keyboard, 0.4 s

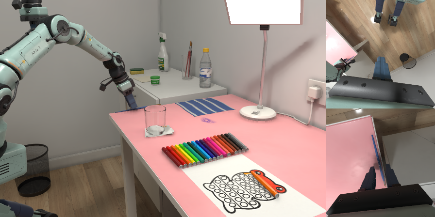R -152 398 1240, 31 94 15, -40 -1 92, 30. L -485 91 1123, 0 100 0, -93 0 37, 0. Camera 425, -1 32 95, 100 3 0

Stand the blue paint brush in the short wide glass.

R> f3 x3
